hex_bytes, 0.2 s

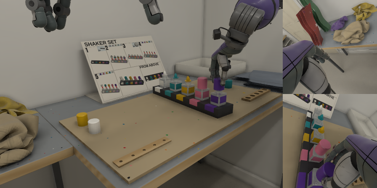R 258 191 724, -1 100 -1, -11 1 99, 28, tips 14 25 124, 24 67 125, 6 67 125, -11 43 56. L -43 -13 259, 0 100 -1, 98 0 -20, 96, tips 15 12 123, 21 -106 124, 4 -106 125, -13 -107 122. Base. Camera 318, -2 30 95, 100 5 0

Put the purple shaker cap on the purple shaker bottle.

7FA80780E8007F3CDBDE3800800800800800800800800800800800800800800800800800800000800800800800800800800800800800800800800800800
